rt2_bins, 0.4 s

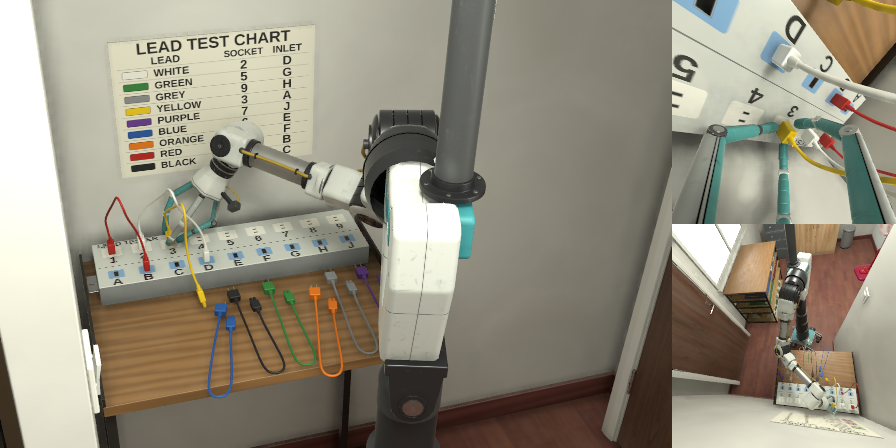R 493 -678 888, 55 9 -83, 77 32 55, 31, tips 0 -16 197, 21 12 199, -21 11 199. Base. Camera 132 1085 2116, 0 -83 -56, -100 -2 3

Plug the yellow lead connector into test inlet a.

0 125 128 135 128 128 128 199 128 122 129 128 128 128 129 128 128 128 128 128
